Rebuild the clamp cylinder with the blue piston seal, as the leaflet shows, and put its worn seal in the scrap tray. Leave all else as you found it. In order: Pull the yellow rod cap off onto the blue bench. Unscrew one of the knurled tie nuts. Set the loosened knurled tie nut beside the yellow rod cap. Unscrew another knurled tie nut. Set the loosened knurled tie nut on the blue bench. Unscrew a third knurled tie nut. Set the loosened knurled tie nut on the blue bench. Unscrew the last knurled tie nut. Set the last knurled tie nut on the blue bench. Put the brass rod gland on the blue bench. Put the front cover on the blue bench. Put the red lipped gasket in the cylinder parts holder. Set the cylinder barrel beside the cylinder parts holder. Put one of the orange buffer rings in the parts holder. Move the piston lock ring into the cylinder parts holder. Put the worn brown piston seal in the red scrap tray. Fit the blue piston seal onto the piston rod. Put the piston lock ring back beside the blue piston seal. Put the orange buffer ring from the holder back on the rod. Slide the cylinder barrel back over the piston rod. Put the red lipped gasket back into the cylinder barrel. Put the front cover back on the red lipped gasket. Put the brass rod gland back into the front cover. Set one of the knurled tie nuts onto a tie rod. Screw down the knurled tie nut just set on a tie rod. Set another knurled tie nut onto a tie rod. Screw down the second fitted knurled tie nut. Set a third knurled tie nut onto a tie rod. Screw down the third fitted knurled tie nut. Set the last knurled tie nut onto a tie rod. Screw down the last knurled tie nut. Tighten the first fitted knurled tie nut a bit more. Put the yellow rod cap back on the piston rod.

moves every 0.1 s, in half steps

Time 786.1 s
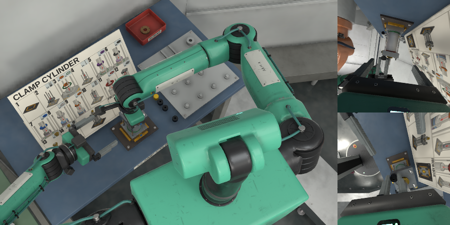C565 R477827391499600499450500587020e561769432 L456827385573520565433501574109e380776273

R504498499500500500514
R504498499500500500507
hold
hold
R501498498500492500500
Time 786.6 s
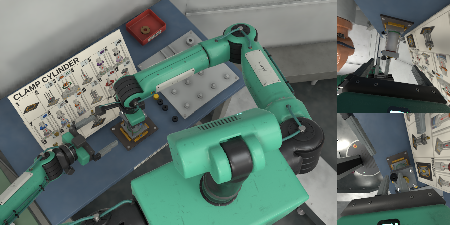C565 R477827391499600499450500586027e561769432 L456827385573520565433501574109e380776273

R503498499502458501500
R502498501502422501500
R502498501500402500500
R503498499500398500500
R503496499500398500500
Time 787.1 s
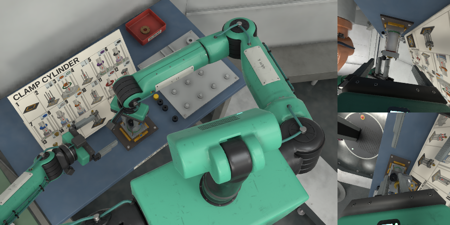C565 R477827391499600499404499528027e560764433 L456827385573520565433501574109e380776273

R503498497500398500500
R503498499500398500500
R503500497500398500500
R503498499500398500500
R503498499500404500500
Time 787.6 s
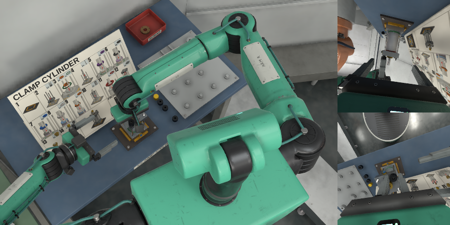C565 R477827391500600499420500440027e559758434 L456827385573520565433501574109e380776273

R503498499500440500500
R503498499500478500500
hold
R503498499500500500484
hold
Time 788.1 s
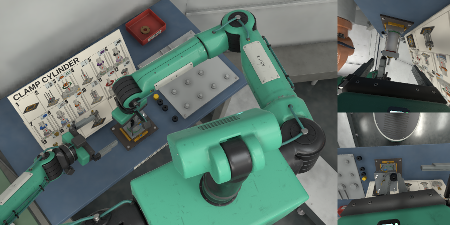C565 R477827391500600499432500427020e558757435 L456827385573520565433501574109e380776273

hold
hold
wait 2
R503498499500512500500
R503498499500524500500
R503498499500528500500
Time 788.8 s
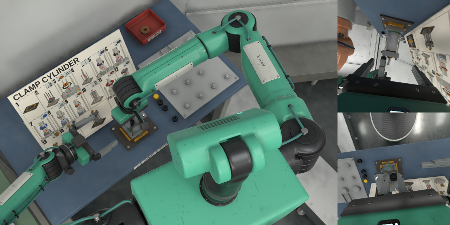C565 R477827391500600499425500434020e558757435 L456827385573520565433501574109e380776273

R503498499500528500500
R503498499500530500500
R503498499500530500500
R503498499500528500500
R503500499500528500500
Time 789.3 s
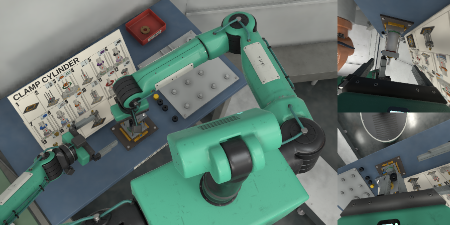C565 R477827391500600499410499456020e559759434 L456827385573520565433501574109e380776273

R503498499500528500500
R503498499500530500500
R503498499500530500500
R503498499500528500500
R503500499500528500500
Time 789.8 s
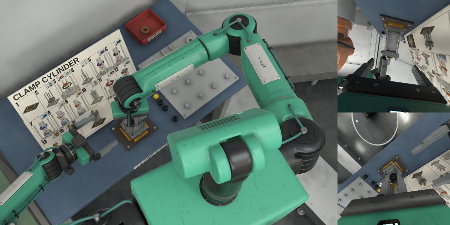C565 R477827391499600499402499481020e559760434 L456827385573520565433501574109e380776273

R503500497500528500500
R503500497500528500500
R503500497500528500500
R503500497500528500500
R503500497500530500500
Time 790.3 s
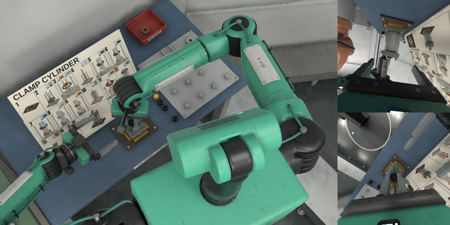C565 R477827391499600499400499507020e560762434 L456827385573520565433501574109e380776273

R503500497500530500500
R503500499500528500500
R503500499498528499500
R503500497498528499500
R503500497500530500500
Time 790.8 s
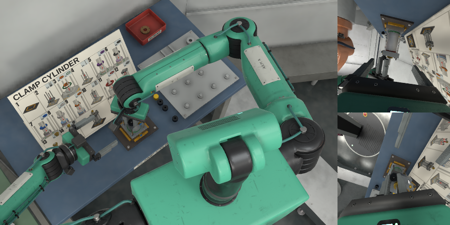C565 R477827391499600499405499532020e560764434 L456827385573520565433501574109e380776273

R501498498500530500500
R501498498500528500500
R501498498500528500500
R501498498500522500500
R501500498500514500500
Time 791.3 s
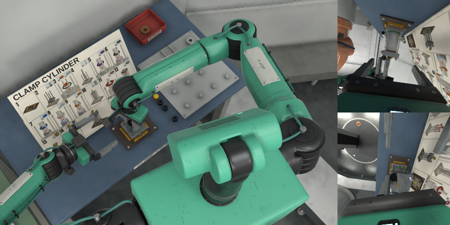C565 R477827391500600500415500553020e560765433 L456827385573520565433501574109e380776273

R503500499500510500500
R503500499499510502500
R503500499499510502500
R501500498500510500500
R501500498500518500500
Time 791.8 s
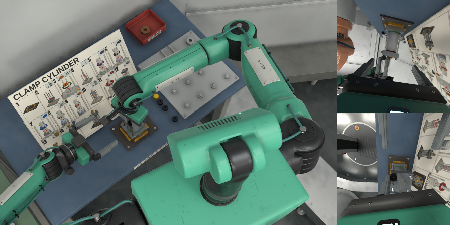C565 R477827391499600500420500561020e560766433 L456827385573521565433501574109e380776273

R503500499500524500500
R503500499499528502500
R503498499500530500500
R503498499500530500500
R501498498500530500500
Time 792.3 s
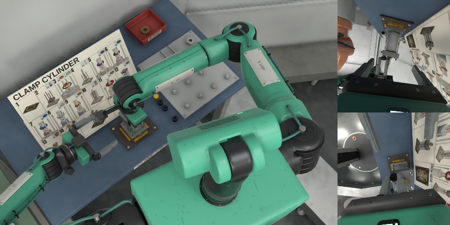C565 R477827391499600500438499579020e560768433 L456827385573520565433501574109e380776273

R501500498499530502500
R500500500499528502500
hold
R502500501500508500500
hold
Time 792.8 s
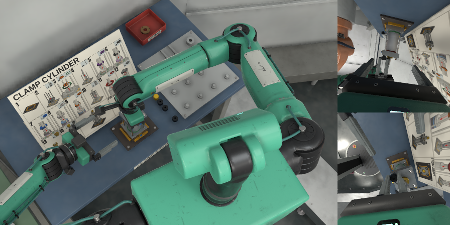C565 R477827391499600500451500587020e561769432 L456827385573520565433501574109e380776273

hold
hold
hold
hold
hold
R502500501500500500500
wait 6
R502500501500496500500
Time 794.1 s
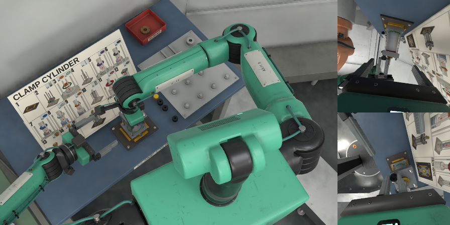C565 R477827391499600500451500587020e561769432 L456827385573520565433501574109e380776273

R503500499500470500500
R503498499500438500500
R503498499500410500500
R502498501500392500500
R502498501500386500500
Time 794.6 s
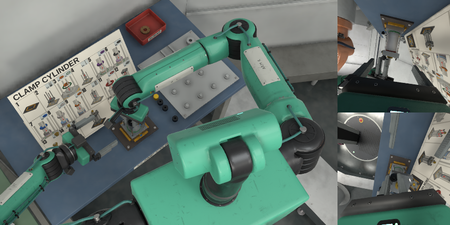C565 R477827391500600499406500535020e560765433 L456827385573520565433501574109e380776273

R502498501499386502500
R503498499499386502500
R501498498502386501500
R500498500502388501500
R502498501499400502500
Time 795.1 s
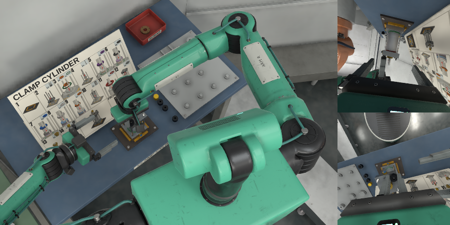C565 R477827391501600499422500438020e558758434 L456827385573520565433501574109e380776273

R503498499499438502500
R501498498500476500500
hold
hold
R503498499501500503515
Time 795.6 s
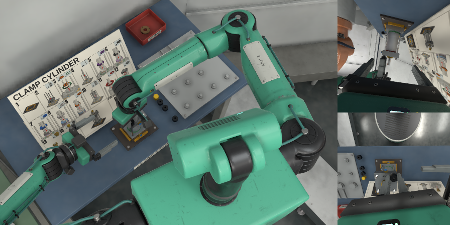C565 R477827391501600499435500424020e558757435 L456827385573520565433501574109e380776273

R501498498501500503507
hold
R503500499
R504500499500506500500
R504498499500532500500
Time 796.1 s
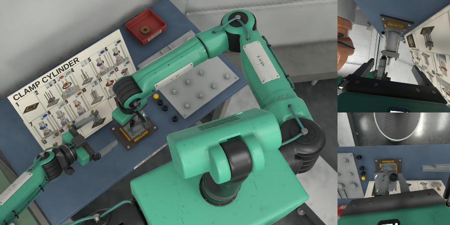C565 R477827391500600499432500427027e558757435 L456827385573520565433501574109e380776273

R503498499500562500500
R501498498500588500500
R501498498500606500500
R503500499500612500500
R504500501500614500500
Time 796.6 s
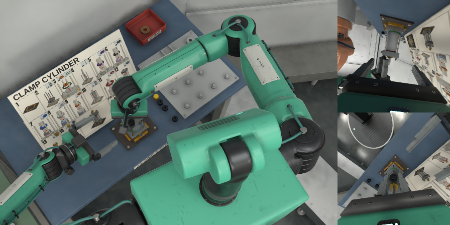C565 R477827391500600499400500506027e559762434 L456827385573520565433501574109e380776273

R504498499499614502500
R505498497499614502500
R503498499500610500500
R503500499500600500500
R503498499500564500500
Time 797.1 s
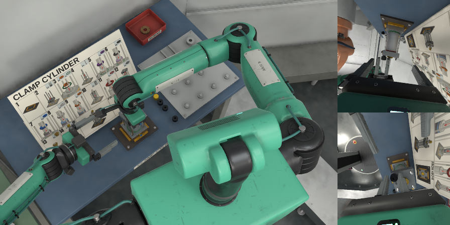C565 R477827391499600500448500585027e561768432 L456827385573520565433501574109e380776273

hold
R502498501
R502500501500500500487
hold
R503498499
hold
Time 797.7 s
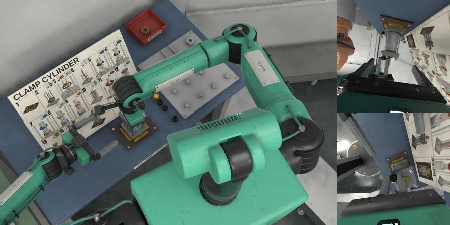C565 R477827391499600499452500588020e561769432 L456827385573520565433501574109e380776273

R503498499500494500492
R504498499500468500500
R504498499500438500500
R503496499502412501500
R503496499502396501500
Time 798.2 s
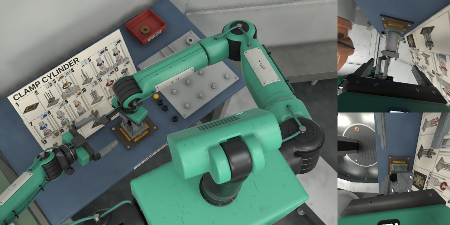C565 R477827391499600500416500554020e560766433 L456827385573520565433501574109e380776273

R502496501500386500500
R500496500500384500500
R500496500500386500500
R501498498499388502500
R501498498499388502500
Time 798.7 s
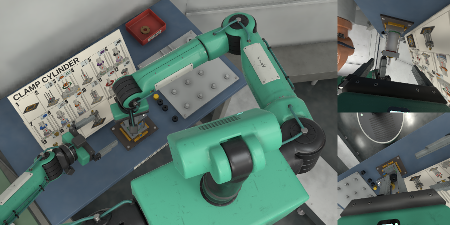C565 R477827391500600499411500454020e559759434 L456827385573520565433501574109e380776273

R501498498499398502500
R500498500499438502500
hold
R501498498501496503500
hold
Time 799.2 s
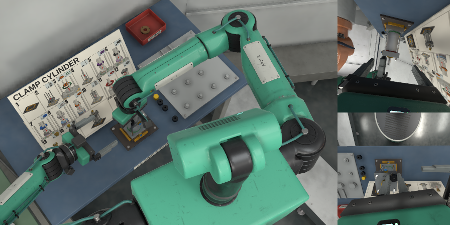C565 R477827391500600499435500424020e558757435 L456827385573520565433501574109e380776273

hold
R501498498500502500514
R501498498500502500507
R501498498500506500500
R503498499499538502500
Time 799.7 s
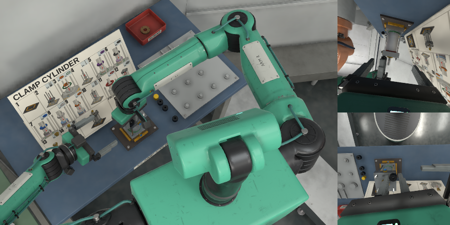C565 R477827391501600499431500427027e558757435 L456827385573520565433501574109e380776273

R504498499499576502500
R504498499500600500500
R503498499500610500500
R503500499500614500500
R502500501500614500500
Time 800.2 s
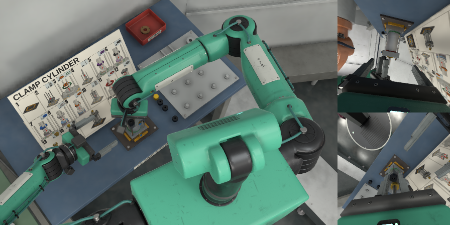C565 R477827391499600499401500513027e559762434 L456827385573520565433501574109e380776273

R504500499500610500500
R504498499500600500500
R504498499500562500500
R503498499500524500500
hold
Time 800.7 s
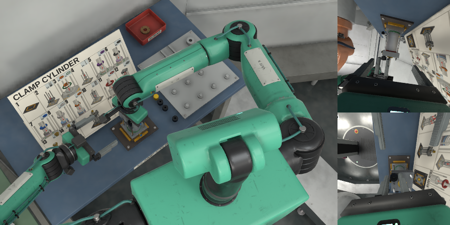C565 R477827391499600499425500566027e560767433 L456827385573520565433501574109e380776273

R503498499500500500487
hold
hold
hold
R503498499500494500492
R503498499502462501500
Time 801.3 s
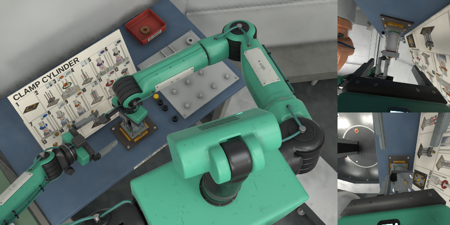C565 R477827391499600499422500562019e560766433 L456827385573520565433501574109e380776273

R503498499502424501500
R503500499500400500500
R502500501500390500500
R502500501500386500500
R503500499500386500500
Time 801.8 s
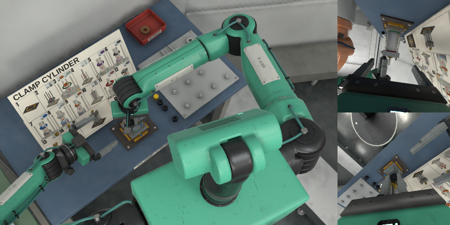C565 R477827391500600499404500473019e559761434 L456827385573520565433501574109e380776273

R503500499500390500500
R503500499500400500515
R503500499500438500508
R503500499500476500500
hold
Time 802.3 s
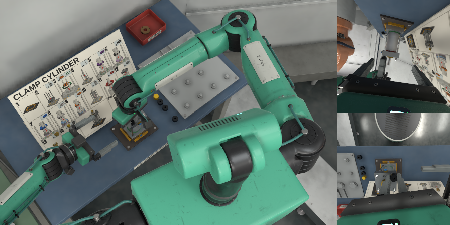C565 R477827391501600499435500424026e558757435 L456827385573520565433501574109e380776273

hold
hold
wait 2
R501484498
R500470500
R502452501
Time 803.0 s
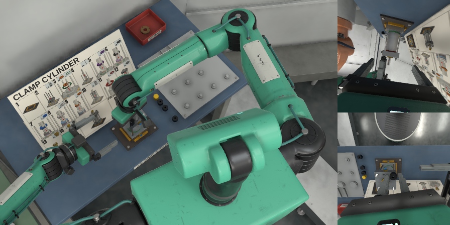C565 R477824391500600499434500425027e558755435 L456827385573520565433501574109e380776273

R508440503
R520442509499502502500
R538456519500504500504
R559478531500506500500
R572496537500506500500
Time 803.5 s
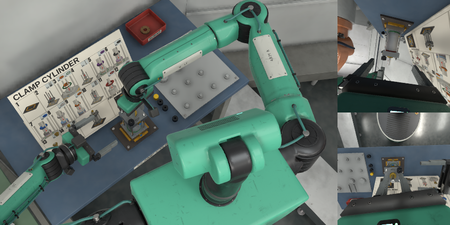C565 R484812395500600499432500426031e567748438 L456827385573520565433501574109e380776273

R576504538500508500500
R576506536500508500500
R576508538500508500500
R575512540500508500500
R571524535500508500500
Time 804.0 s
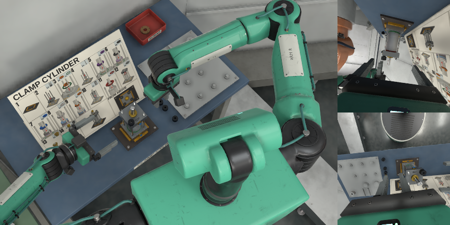C565 R503815406499600499427499431031e590749439 L456827385573520565433501574109e380776273

R562540528500508500500
R547560516501508498500
R533576507501506498500
R521584501500504500500e513536494
R515588499500504500500
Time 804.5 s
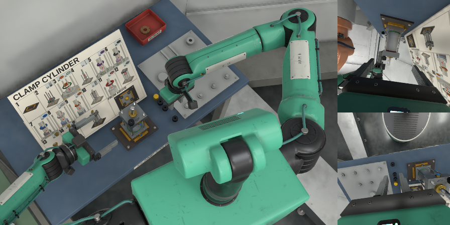C565 R514831410500600499423499436031e602756437 L456827385573521565433501574109e380776273

R510586497
R506582496
R503570497
R503556497
R503542499
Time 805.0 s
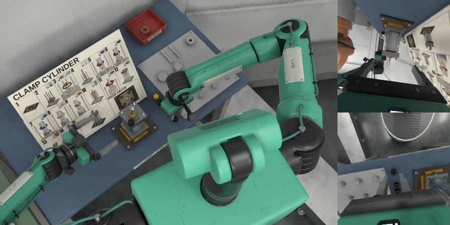C565 R516852409500600499423500437031e600767435 L456827385573521565433501574109e380776273

R503530499
R503516499
hold
hold
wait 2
R502502501
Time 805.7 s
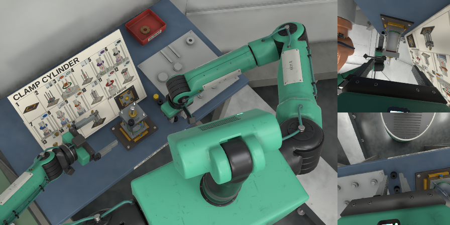C565 R516856409500600499423499437031e600769434 L456827385573521565433501574109e380776273

R502504501
R501504498
R500506500
R500508500
R502510501
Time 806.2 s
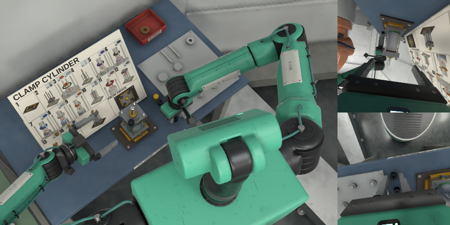C565 R515858410500600499423500437031e599770434 L456827385573521565433501574109e380776273

R503510499
R503508497
R501506496
R501504498
hold
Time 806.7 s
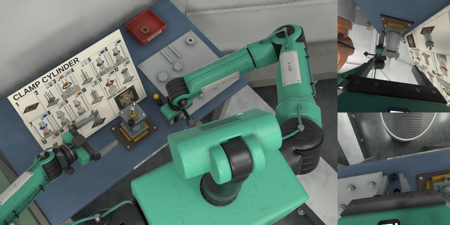C565 R515860410500600499423499437031e599771434 L456827385573521565433501574109e380776273

hold
hold
R503498499500500500482
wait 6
R503500499500500500492
hold
hold
R503486499
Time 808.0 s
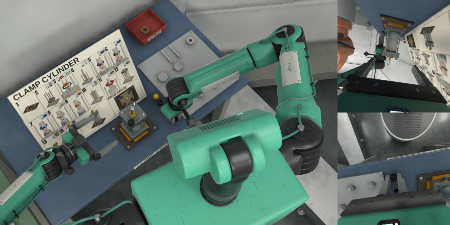C565 R516860410500600499423500437020e599771434 L456827385573521565433501574109e380776273

R503470499
R501454498
R503442499
R500426500
R496416499
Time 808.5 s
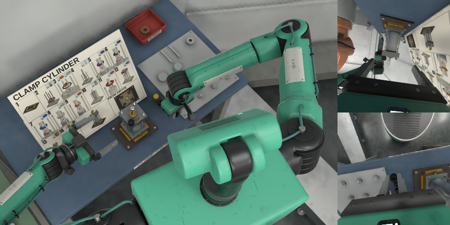C565 R516848410500600499423499437020e601765435 L456827385573520565433501574109e380776273

R489414502
R480414508500498500500e485450512
R470418513500496500500
R463424515500496500500
R455430514500496500500
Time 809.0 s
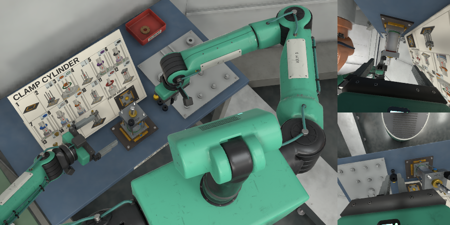C565 R509826412500600499424499435020e597753438 L456827385573520565433501574109e380776273

R446436511500494500500
R434452501500492500500
R425470491500490500500
R419486483502490501500
R420498479502490501500
